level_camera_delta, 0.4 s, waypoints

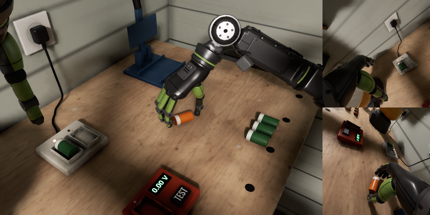R 42 436 499, 0 100 0, -90 0 -43, 66, tips 15 7 124, 21 87 126, 4 87 125, -12 88 122, -27 87 110. L -208 209 281, 0 100 0, 81 0 -59, 96, tips 15 12 123, 21 -106 124, 4 -106 125, -13 -107 122, -28 -104 102. Camera 1337, -2 63 78, 100 3 0

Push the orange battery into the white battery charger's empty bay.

R500500501500500500479t500512500i500489500m500488500r500488500l499492499 L500500500500500500500
